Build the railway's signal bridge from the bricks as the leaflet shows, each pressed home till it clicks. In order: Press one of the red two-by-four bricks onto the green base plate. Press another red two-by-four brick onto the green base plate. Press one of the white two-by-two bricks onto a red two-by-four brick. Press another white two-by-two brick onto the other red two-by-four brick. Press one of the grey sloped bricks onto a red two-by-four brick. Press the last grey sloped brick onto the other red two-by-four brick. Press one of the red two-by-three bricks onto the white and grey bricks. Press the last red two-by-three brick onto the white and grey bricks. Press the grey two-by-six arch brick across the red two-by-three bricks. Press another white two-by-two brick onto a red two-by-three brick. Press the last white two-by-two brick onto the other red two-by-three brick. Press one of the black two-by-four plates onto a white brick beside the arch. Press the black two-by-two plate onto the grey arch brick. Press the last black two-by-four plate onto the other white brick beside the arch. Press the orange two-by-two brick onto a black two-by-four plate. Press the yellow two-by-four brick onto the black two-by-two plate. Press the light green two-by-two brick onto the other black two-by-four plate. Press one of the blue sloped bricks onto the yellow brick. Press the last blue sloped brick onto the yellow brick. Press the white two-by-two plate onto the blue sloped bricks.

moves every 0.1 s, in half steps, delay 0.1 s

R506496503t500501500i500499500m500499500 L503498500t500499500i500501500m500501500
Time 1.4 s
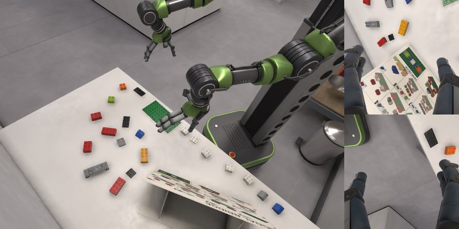C553 R503666469500600500406500467126t500425646i512574647m488574647e564580490 L522659357455588484583548529126t500575645i512426647m488426647e615596390

R507496504t500509500i500491500m500491500 L510508501499504496500t500491500i500509500m500509500
R507494504501498499500t500512500i500488500m500488500 L521522504500510489500t500488500i500512500m500512500
Rt500511499i500489499m500489499 L525526506499512487500t500489500i500511500m500511500
Rt500510499i500490499m500490499 L518518504499510490500t500489500i500511500m500511500
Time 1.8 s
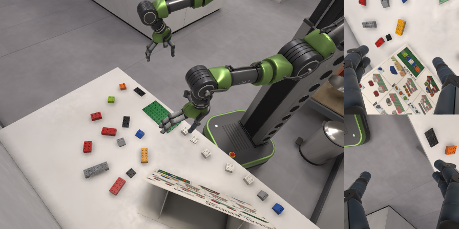C553 R504666470501600500406501466108t500437646i512562647m488562647e564579490 L524662358458590486586544525109t500564646i512438647m488438647e614596390

Rt500511500i500489500m500489500 L510506501t500489500i500511500m500511500
Rt500512500i500488500m500488500 Lt500489500i500511500m500511500
Rt500512500i500488500m500488500 Lt500489500i500511500m500511500
Rt500512500i500488500m500488500 Lt500489500i500511500m500511500
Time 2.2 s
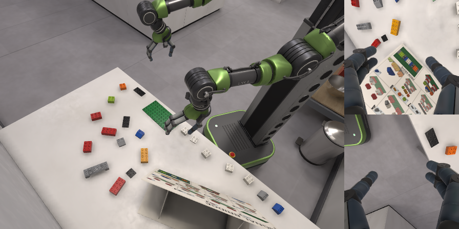C553 R504666469501600501406501466080t500450645i512548647m488548647e564579490 L525663358460591486588542523083t500550646i512451647m488451647e614596390

Rt500512500i500488500m500488500 Lt500489500i500511500m500511500
Rt500512500i500488500m500488500 Lt500489500i500511500m500511500
Rt500501500i500499500m500499500 Lt500489500i500512500m500512500
Rt500509499i500493499m500493499 L504496501t500496499i500504499m500504499
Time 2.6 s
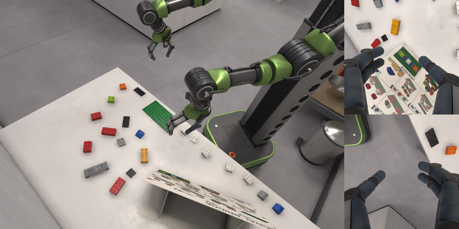C553 R504666469501600501406501466056t500463646i512536647m488536647e564579490 L525663358460591486588542523056t500537646i512464647m488464647e614596390

Rt500505500i500495500m500495500 Lt500499500i500501500m500501500
Rt500509498i500493499m500493499 Lt500496499i500503499m500503499
Rt500500501i500500501m500500501 Lt500486497i500510498m500510498
Rt500499500i500499500m500499500 Lt500497500i500503500m500503500
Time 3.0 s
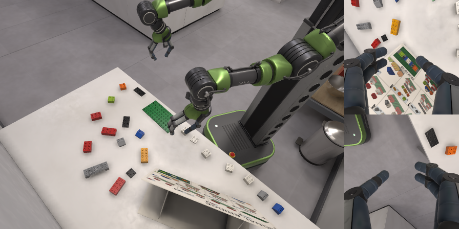C553 R504666469501600501406501466044t500469645i512531646m488531646e564579490 L525663358460591486588542523044t500530645i512469646m488469646e614596390

Rt500498501 Li500500501m500500501
Ri500499500m500499500 L504500501
L511510503500504494500
L530530504501514484500
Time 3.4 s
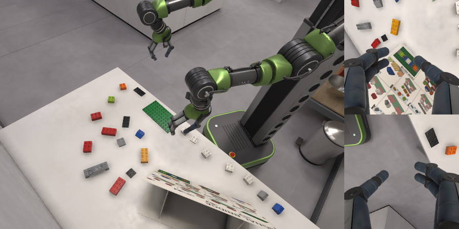C553 R504666469501600501406501466046t500467646i512531646m488531646e564579490 L526663358461591486588542523045t500531645i512470647m488470647e614596390

L555554507501528470500
L581572513503538458500
L600578515504544450500
L606568518507544450500
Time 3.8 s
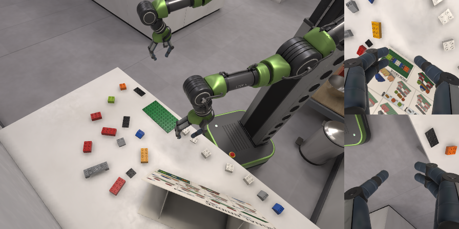C553 R504666469501600501406501466046t500467646i512531646m488531646e564579490 L538675360479598494598521505045t500532645i512469647m488469647e612594390

L595550515507538456500
L569530513507526467500
L538512507
hold
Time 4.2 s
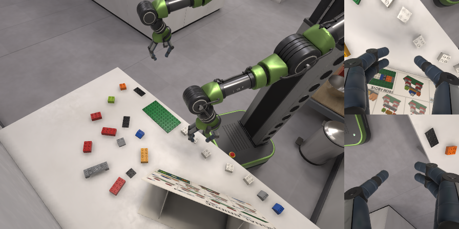C553 R504666469501600501406501466046t500467646i512531646m488531646e564579490 L551682362500600500599500487045t500532645i512469647m488469647e609591389

L507496501
hold
hold
hold
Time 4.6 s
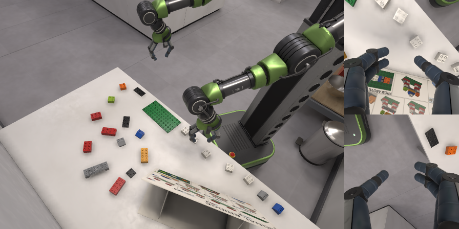C553 R504666469501600501406501466046t500467646i512531646m488531646e564579490 L551682362500600500599500487045t500532645i512469647m488469647e609591389

Lt500506502i500494502m500494502
Lt500520504i500480504m500480504
Lt500531503i500468502m500468502
Lt500535498i500468498m500468498
Li500477496m500477496
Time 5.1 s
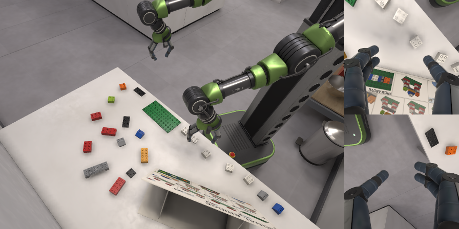C553 R504666469501600501406501466046t500467646i512531646m488531646e564579490 L551682362500600500599500487105t500562649i512440650m488440650e609591389

Lt500513497i500486497m500486497
Lt500505498
hold
hold
B503500500
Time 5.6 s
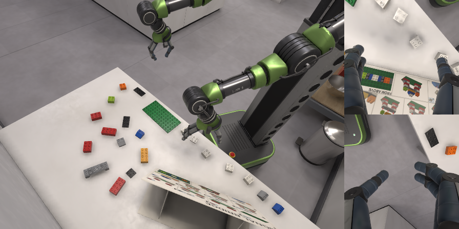C553 R504666469501600501406501466046t500467646i512531646m488531646e564579490 L551682362500600500599500487126t500575645i512426647m488426647e609591389

B507500500
B512499500
B517499500
B523498500
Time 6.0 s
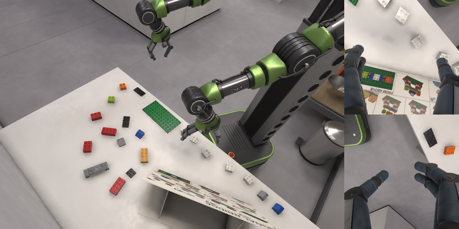C553 R501665469501600501406501466046t500467646i512531646m488531646e559578488 L548682361500600500599500487126t500575645i512426647m488426647e604591388

B528498500
B532498500
B536498500
B539497500
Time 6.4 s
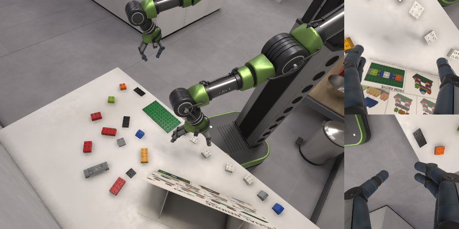C553 R489666465501600501406501466046t500467646i512531646m488531646e546578485 L536682358500600500599500487126t500575645i512426647m488426647e592591384

B543497500
B546497499
B549497499
B550497500
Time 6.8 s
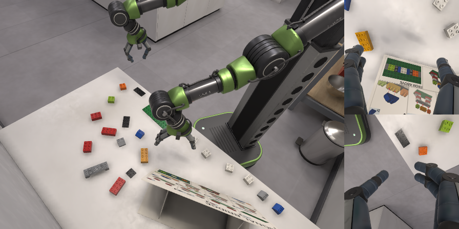C553 R471666461501600501406501466046t500467646i512531646m488531646e528578480 L518682353500600500599500487126t500575645i512426647m488426647e573591379

B552497500
B553497500
B554497500
B553497500
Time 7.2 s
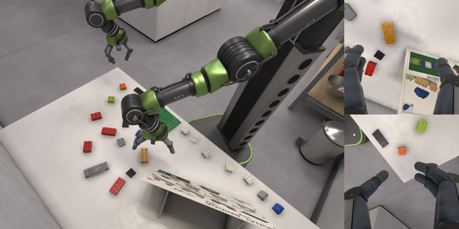C553 R449666454501600501406501466046t500467646i512531646m488531646e507579474 L497682347500600500599500487126t500575645i512426647m488426647e552591373

B553497499
B552497500
B551496500
B548496500
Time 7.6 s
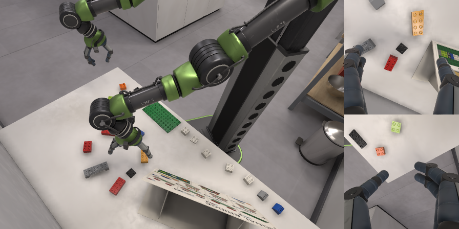C553 R428666448501600501406501466046t500467646i512531646m488531646e486579468 L475682341500600500599500487126t500575645i512426647m488426647e531591367

B546497499
B543498500
B540498500
B535498500
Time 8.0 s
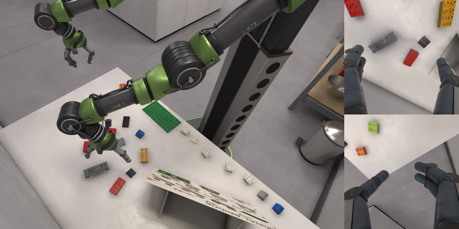C553 R409666444501600501406501466046t500467646i512531646m488531646e468579463 L457682336500600500599500487126t500575645i512426647m488426647e513591363

B531498500
B527498500
B523498500
B517499500
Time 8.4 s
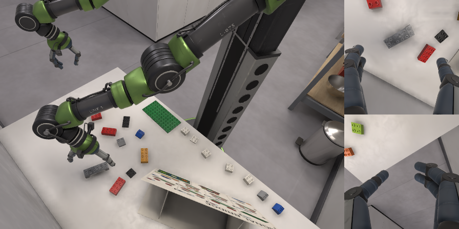C553 R397666440501600501406501466046t500467646i512531646m488531646e457579460 L444682332500600500599500487126t500575645i512426647m488426647e502592359

B512499500
B507500500
hold
hold
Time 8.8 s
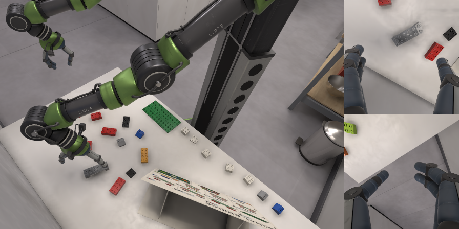C553 R393666439501600501406501466046t500467646i512531646m488531646e453579459 L440682331500600500599500487126t500575645i512426647m488426647e499592358

hold
hold
hold
hold
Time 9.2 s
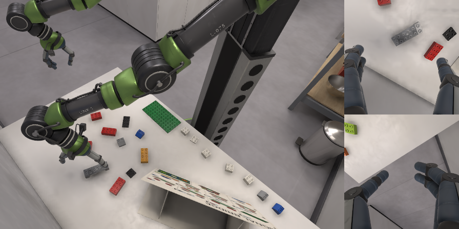C553 R393666439501600501406501466046t500467646i512531646m488531646e453579459 L441682331500600500599500487126t500575645i512426647m488426647e498591358

L514500497500504500500t500493500i500507500m500507500
L531502491500510500500t500488500i500512500m500512500
L562512480500522500500t500488500i500511499m500511499
L586524470500532500500t500489500i500510499m500510499
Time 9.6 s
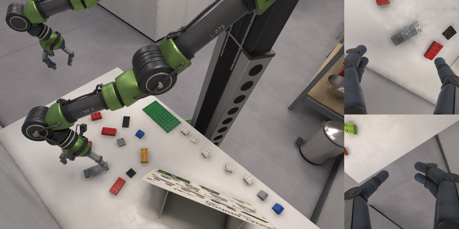C553 R393666439501600501406501466046t500467646i512531646m488531646e453579459 L443683330500600500599500483113t500566646i512436647m488436647e504597359

L607548460500538500500t500488500i500511500m500511500
L615568456500540500500t500489500i500512500m500512500
L602594460500536500500t500489500i500512500m500512500
L579608472499530501500t500489496i500512497m500512497
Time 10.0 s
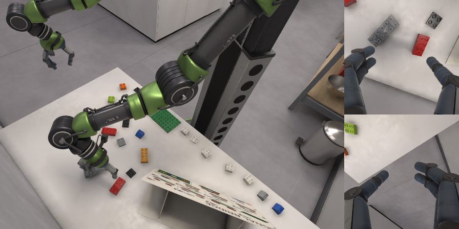C553 R393666439501600501406501466046t500467646i512531646m488531646e453579459 L460692323500600501593500462086t500552646i512449647m488449647e521609361

L548594483499518501500t500489491i500512491m500512491
L524568493t500487485i500513485m500513485
L507534499t500491492i500506494m500506494
Lt500494499i500503500m500503500
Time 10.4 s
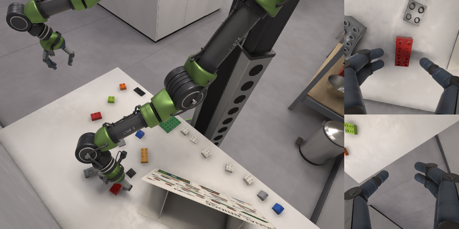C553 R393666439501600501406501466046t500467646i512531646m488531646e453578459 L468707320500600500588500452054t500536635i512466635m488466635e521608360

Lt500498496i500502496m500502496
Lt500497498i500503498m500503498
Lt500490495i500507497m500507497
Lt500499498i500501497m500501497
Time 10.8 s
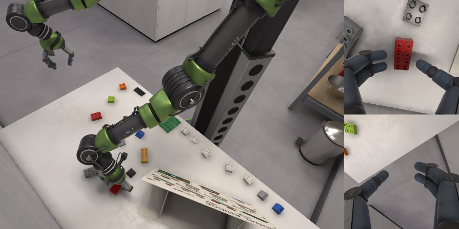C553 R393666439501600501406501466046t500467646i512531646m488531646e453579459 L468708320500600500588500453046t500532632i512469634m488469634e521608360

Lt500503499i500499498m500499498
Lt500494500i500499498m500499498
L501502501t500490499i500509499m500509499
L501506501t500499499i500503499m500503499
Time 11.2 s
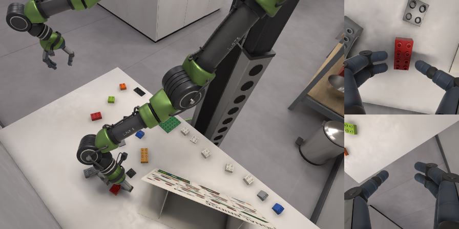C553 R393666439501600501406501466046t500467646i512531646m488531646e453579459 L468708320500600500588500453040t500527630i512470631m488470631e521608360

Lt500497498i500506499m500506499
Lt500495500i500505500m500505500
L503504503t500496500
L504508501t500496501i500505500m500505500
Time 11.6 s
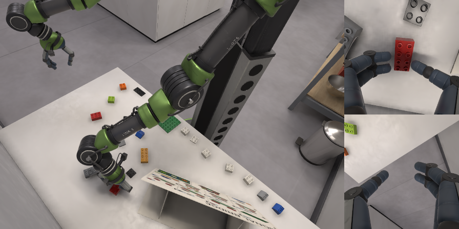C553 R393666439501600501406501466046t500467646i512531646m488531646e453579459 L468709320500600500588500453026t500521629i512478631m488478631e520608359

L504510501t500499500i500501500m500501500
L503508500t500494497i500504498m500504498
L501508501t500499500i500501500m500501500
L501506501t500496499i500503499m500503499
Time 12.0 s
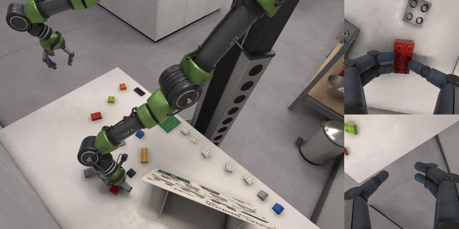C553 R393666439501600501406501466046t500467646i512531646m488531646e453579459 L468711320500600500588500453019t500517628i512482630m488482630e518606358

Lt500501501i500500501m500500501
Lt500502502i500500501m500500501
Lt500504502i500500501m500500501
hold
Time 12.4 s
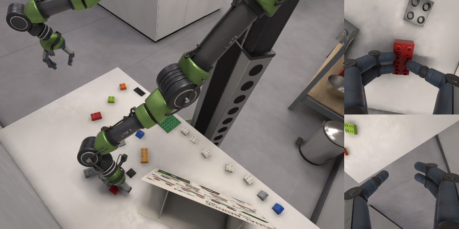C553 R393666439501600501406501466046t500467646i512531646m488531646e453578459 L468712320500600500588500453017t500517628i512482631m488482631e517605358

L504502501t500505503
hold
Lt500505503
hold
Lt500498502i500505500m500505500
Lt500497502
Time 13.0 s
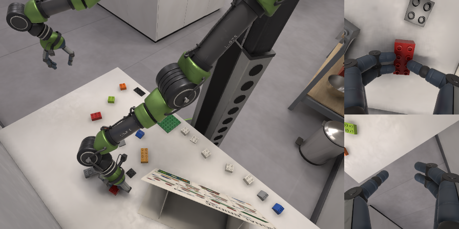C553 R393666439501600501406501466046t500467646i512531646m488531646e453578459 L468712320500600500588500453017t500517628i512483631m488483631e516605358

Lt500497501i500502500m500505500
Lt500501500m500501499
Lt500497498i500504498m500504497
hold
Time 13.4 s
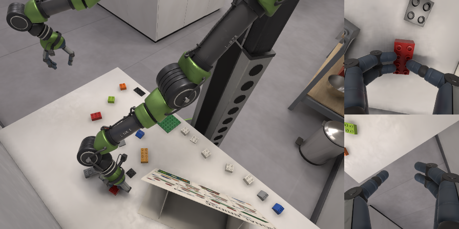C553 R393666439501600501406501466046t500467646i512531646m488531646e453578459 L468712320500600500588500453015t500516629i512484631m488484631e516605358

L506502500t500497499m500504498
L506490500
L506478506500498500500
L510462527500488500500t500495498i500504498m500504498
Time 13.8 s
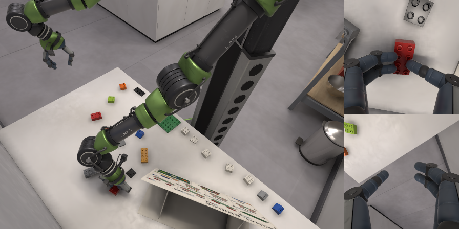C553 R393666439501600501406501466046t500467646i512531646m488531646e453578459 L468711320500600500588500453015t500517629i512485631m488485631e518607359

L516454555500476503500
L521456589499466507500t500494497i500504498m500505498
L521464615499458510500
L517476633500452514500t500493496i500505498
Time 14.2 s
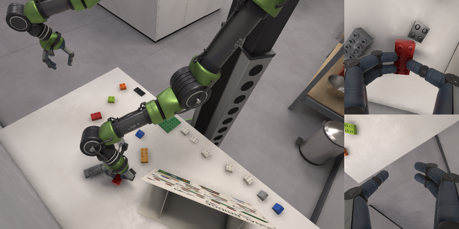C553 R393666439501600501406501466046t500467646i512531646m488531646e453579459 L471704332497600499595503469015t500516629i512485631m488485631e531614367

L514484641503450517500
L514490644504448518500t500491495i500506497m500506497
L519494646506446517500
L524494646508446511500t500490495i500507497m500507497
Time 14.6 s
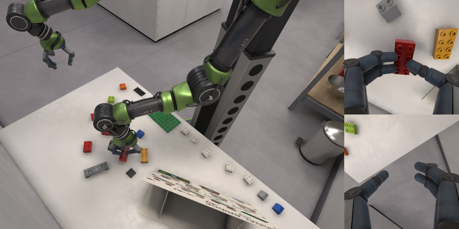C553 R393666439501600501406501466046t500467646i512531646m488531646e453578459 L472701357487599497599513499015t500516629i512485631m488485631e544619376

L533496646511446506500
L543496644513448501500
L551496641513450496500
L560496639511452492500
